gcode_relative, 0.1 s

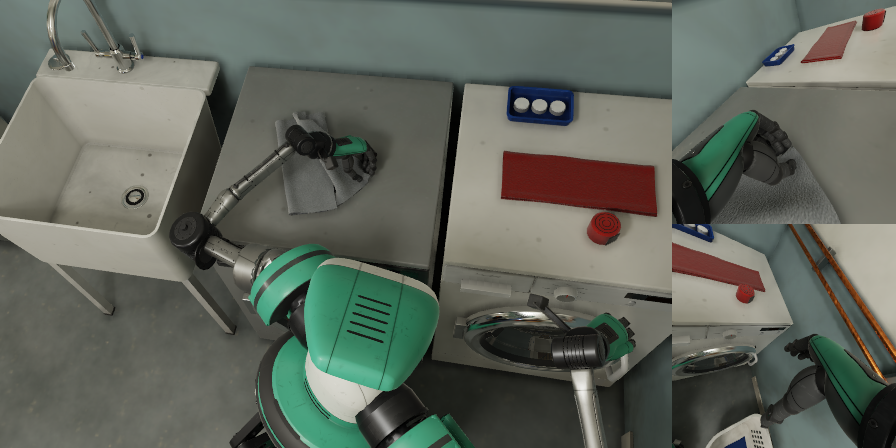R 458 -220 202, -1 0 -100, 100 0 -1, 96, tips 15 -12 123, 21 106 124, 4 106 125, -13 107 122, -28 104 102. L 412 444 18, 10 -30 -95, -99 -1 -10, 19, tips 15 -28 124, 21 -62 126, 4 -63 126, -12 -63 122, -27 -69 110. Camera -34 -316 1366, 20 44 -87, 82 -56 -10

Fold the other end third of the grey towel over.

T1 G91 G1 X0.0 Y0.1 Z0.0
T2 G91 G1 X-1.5 Y-0.3 Z0.2 A0.0 B0.0 C0.0 S11.2
T2 M100 (thumb) 0.3 -1.4 0.0
T2 M100 (index) 0.0 1.6 0.0
T2 M100 (middle) 0.0 1.7 0.0
T2 M100 (ring) 0.0 1.3 -0.4
T2 M100 (little) 0.0 1.9 0.0
